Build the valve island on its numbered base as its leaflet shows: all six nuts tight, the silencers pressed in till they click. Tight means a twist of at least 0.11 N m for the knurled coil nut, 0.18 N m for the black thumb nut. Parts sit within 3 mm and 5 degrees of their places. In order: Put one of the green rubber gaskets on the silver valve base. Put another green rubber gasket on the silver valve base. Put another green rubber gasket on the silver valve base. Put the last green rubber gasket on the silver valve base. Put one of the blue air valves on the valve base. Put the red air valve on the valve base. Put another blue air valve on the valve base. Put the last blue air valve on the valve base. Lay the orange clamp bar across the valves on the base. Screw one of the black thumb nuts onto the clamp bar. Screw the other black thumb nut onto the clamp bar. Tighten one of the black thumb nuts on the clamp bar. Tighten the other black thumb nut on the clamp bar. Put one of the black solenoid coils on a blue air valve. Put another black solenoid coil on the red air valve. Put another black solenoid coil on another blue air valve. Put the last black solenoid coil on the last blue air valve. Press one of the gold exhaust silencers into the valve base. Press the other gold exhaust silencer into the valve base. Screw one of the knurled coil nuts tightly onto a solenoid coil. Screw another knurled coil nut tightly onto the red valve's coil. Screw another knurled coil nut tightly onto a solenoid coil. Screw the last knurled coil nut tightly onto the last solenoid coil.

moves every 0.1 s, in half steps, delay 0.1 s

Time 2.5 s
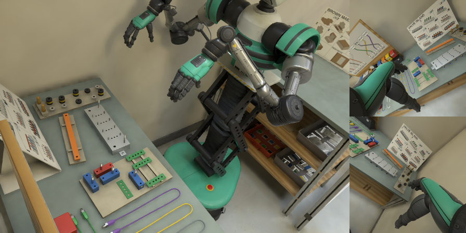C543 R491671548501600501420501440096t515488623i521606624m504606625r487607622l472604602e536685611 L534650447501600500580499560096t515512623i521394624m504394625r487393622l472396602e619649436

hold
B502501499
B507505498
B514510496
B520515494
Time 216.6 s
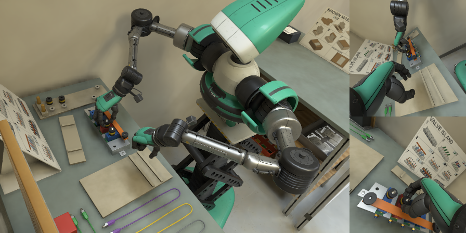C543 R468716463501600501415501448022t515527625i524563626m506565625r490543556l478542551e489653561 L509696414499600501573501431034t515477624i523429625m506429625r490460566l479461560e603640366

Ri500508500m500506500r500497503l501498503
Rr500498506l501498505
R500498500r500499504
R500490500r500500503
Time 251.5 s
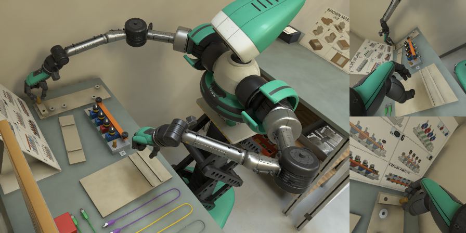C543 R391722492501600501404501472011t515534625i524560625m506560626r490540566l479539559e484657544 L509696414499600501573501431034t515477624i523429625m506429625r490460566l479461560e603640366

Rt500505500i500495500m500494500
Rt500502500i500494500m500498499
Rt500504498i499498499m500497498
Rt501511496i499497498m500495497r500500499l500501499
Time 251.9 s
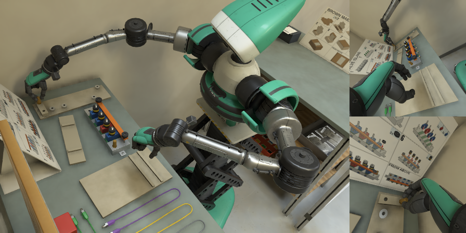C543 R391722492501600501404501472007t515535625i524556626m506557626r490540566l479539559e484657544 L509696414499600501573501431034t515477624i523429625m506429625r490460566l479461560e603640366

Rt502516495i498496498m500493497r500500497l501500497
Rt501512496m500494497
Rr500500497l501500497
Rt501510497i499494498r500500497
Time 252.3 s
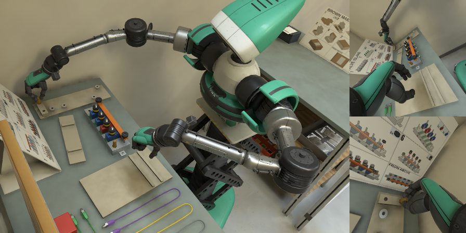C543 R391722492501600501404501472005t515537624i524558626m507557626r490540563l479539556e484657544 L509696414499600501573501431034t515477624i523429625m506429625r490460566l479461560e603640366

R500498500l500500498
R500486500r500500497l500500498
R500470500
R500448500m499494498r500501497l500501498
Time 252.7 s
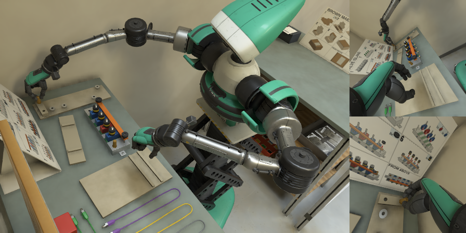C543 R391718492501600501404501472005t515537625i524557626m507557626r491540559l479539553e484656545 L509696414499600501573501431034t515477624i523429625m506429625r490460566l479461560e603640366

R506436500
R526442499499504501500
R552460499499508501500r499501499l500501499
R589486498499514501500
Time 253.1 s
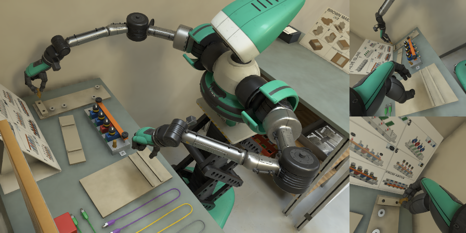C543 R396709492500600501403500474005t515537625i524557626m506557626r490541557l479540552e486651552 L509696414499600501573501431034t515477624i523429625m506429625r490460566l479461560e603640366

R621506497500520503500t501513496i498494498m500494497r499501499l500501499e524482578
R638518495501522501500t501514495i498493497m500493496r500501499l500501499
R640520495500524500500
R638520495499524501500t501515495r500501499
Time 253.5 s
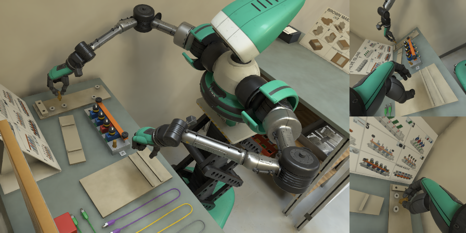C543 R425711491497600501400497491005t515537624i524557625m506557626r490542556l478542551e491649566 L509696414499600501573501431034t515477624i523429625m506429625r490460566l479461560e603640366

R633520496499522501500t501514495
R609516496500518500500
R578512497501512499500
R541508498501506499500
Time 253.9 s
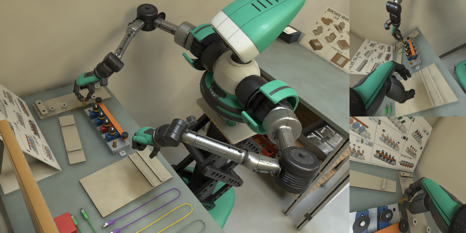C543 R445714490495600501400495502005t515537624i524557625m506557625r490543556l478542551e494651571 L509696414499600501573501431034t515477624i523429625m506429625r490460566l479461560e603640366

hold
Rt500510497i499494498m499494498r500501500
hold
hold
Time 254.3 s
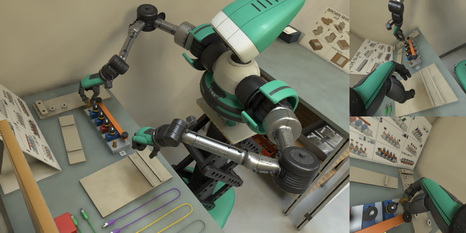C543 R445714490496600501400496502005t515537624i524557625m506557626r490543556l478542551e494651571 L509696414499600501573501431034t515477624i523429625m506429625r490460566l479461560e603640366

Rm500495498
hold
hold
R501502499t501514495i498493498m500493497
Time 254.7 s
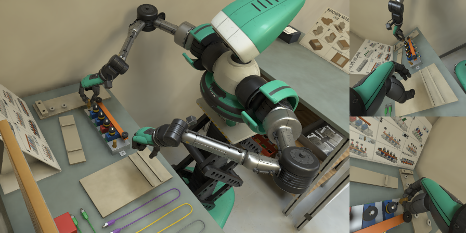C543 R445714490496600501400496502005t515537625i524557625m506557626r490543556l478542551e494651571 L509696414499600501573501431034t515477624i523429625m506429625r490460566l479461560e603640366

R501504499501502499500t501515495
R503508500504502499500
R501512499i499492497e495494491
R500516500503500500500
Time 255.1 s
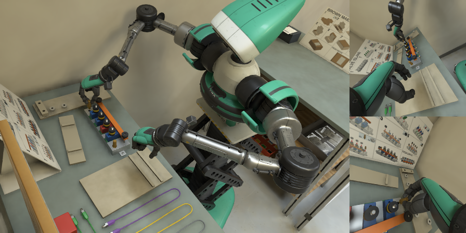C543 R446716489497600503400497503004t515538624i524557626m506557626r490543556l478542551e493651570 L509696414499600501573501431034t515477624i523429625m506429625r490460566l479461560e603640366

R500514500
R500512500
R500510500
hold
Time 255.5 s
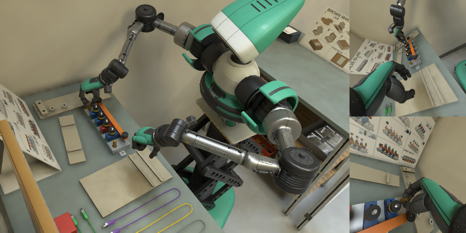C543 R446719489497600503400497503004t515538624i524557625m506557626r490543556l478542551e493651569 L509696414499600501573501431034t515477624i523429625m506429625r490460566l479461560e603640366

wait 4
R501500501
hold
R500502500
R500506500
R500512500
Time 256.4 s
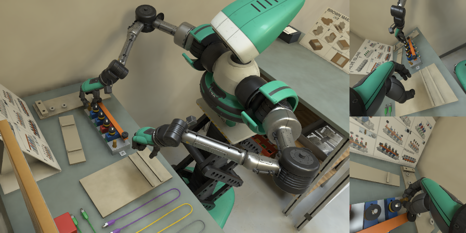C543 R446719490497600503400496503004t515538624i524557625m506557626r490543556l478542551e493652569 L509696414499600501573501431034t515477624i523429625m506429625r490460566l479461560e603640366

R500514500
R500514500
R501510501
R501510501t501517494i498492497m500491496
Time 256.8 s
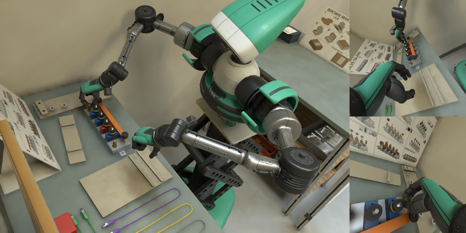C543 R446721490496600503400496503004t515538624i524556625m506557626r490543556l478542551e492652568 L509696414499600501573501431034t515477624i523429625m506429625r490460566l479461560e603640366

Rt502519493i497491497m500490495
R500508500t502521492i497490496m499489495
hold
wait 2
R501504501
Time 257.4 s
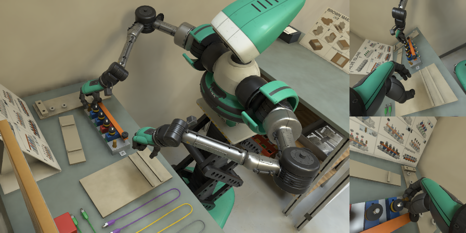C543 R446721489496600503400496503003t514538624i524556625m505556626r490543556l478542551e492652568 L509696414499600501573501431034t515477624i523429625m506429625r490460566l479461560e603640366

R501502501
R500498500
R501496501
Rt503517494i498491497m501491496
R500496500t502514495i499493497m501492496
R500496500t502516494i498491497
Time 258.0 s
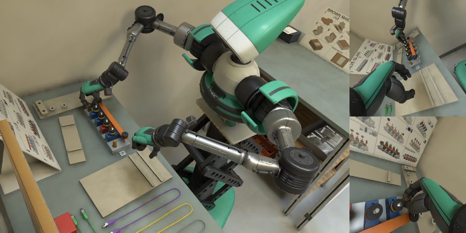C543 R446721490497600503400497503005t515537624i524557625m506557626r490543556l478542551e492652569 L509696414499600501573501431034t515477624i523429625m506429625r490460566l479461560e603640366

R500496500t501514495i498492497
Rt501511496i498494498m500494497
Rt500504499i500498499m500498499
R500494500t500499500i501500500m500501500
Rt500499500i500501500m500501500
Rt500499500i500502500m500502500
Rt500499500i499503500m500502500
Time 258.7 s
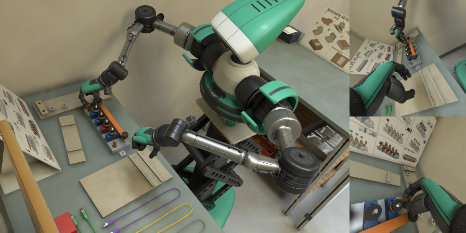C543 R446720490497600503400496503009t515535625i525559626m507559626r490543556l478542551e493652569 L509696414499600501573501431034t515477624i523429625m506429625r490460566l479461560e603640366

Rt500495499i500506499m500506499r500499501l500499501
Rt500493500i500506500m500507499r500500503
Rt500494500i500504500m500505499r500499505l501498505
Rt500498500i499500500m500501500r500497505l501499504
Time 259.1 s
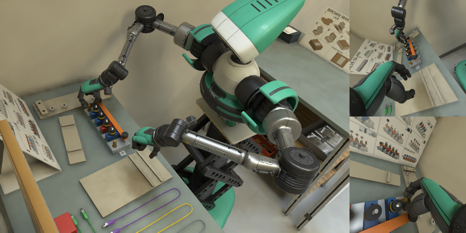C543 R446720490497600503400496503021t515529625i524565625m507566625r490542560l478540554e493652569 L509696414499600501573501431034t515477624i523429625m506429625r490460566l479461560e603640366

R500494500t500495500i499504500m500504500r500498506
R501484499t500496500l501499503
R501464501m500503500
R501450504r500500502l500499503
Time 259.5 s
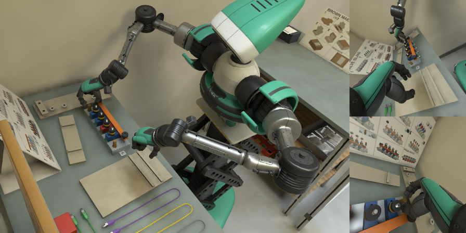C543 R446717489496600503400496503028t515525624i523569625m507569625r490540564l479539557e493651569 L509696414499600501573501431034t515477624i523429625m506429625r490460566l479461560e603640366

R500454518500494500500
R499470538500486497500
R496500571499474496500l500501501
R492522596497466494500
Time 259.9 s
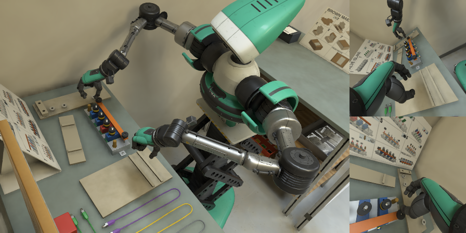C543 R445711497498600503400498493029t515525625i523569625m507569625r490540566l479539559e499651578 L509696414499600501573501431034t515477624i523429625m506429625r490460566l479461560e603640366

R496540600497466494500
R497544583499470496500
R497540554499480499500
R499528525499490499500
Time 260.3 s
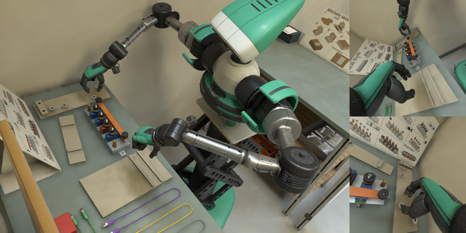C543 R445720514500600501404501472029t515525625i523569625m507569625r490540566l479539559e513655592 L509696415499600501573501431034t515477624i523429625m506429625r490460566l479461560e603640366

R501516507
hold
hold
hold
